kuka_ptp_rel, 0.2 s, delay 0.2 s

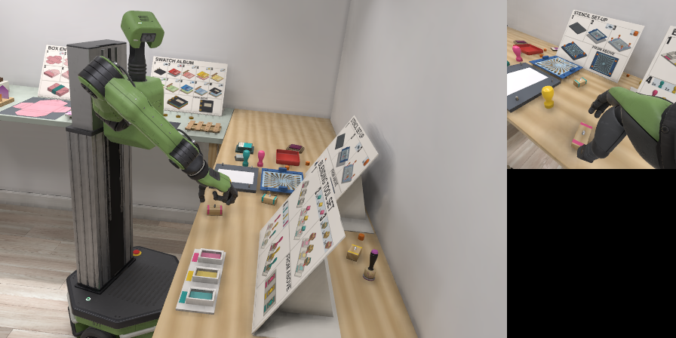R joints -31 130 114 17 128, 474 -246 56, -14 30 -94, 91 42 0, 64, tips 15 7 124, 24 87 125, 6 86 125, -10 40 66. Torso joints 526. Base. Camera 893 -1379 675, -24 89 -39, 95 30 10

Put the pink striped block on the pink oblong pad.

PTP_REL {A1 -1.15, A2 1.31, A3 2.09, A4 -4.75, A5 -1.30}
GRIP(64.8)
